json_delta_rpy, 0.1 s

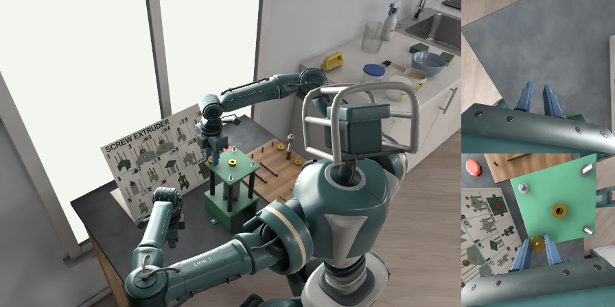R 428 117 253, 0 0 -100, -100 2 0, 27. L 352 340 84, 1 0 -100, 84 -54 1, 22. Base. Camera -268 654 1090, 55 -49 -68, -65 -76 2

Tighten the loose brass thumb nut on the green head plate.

{"right": {"grip": 0.00}}
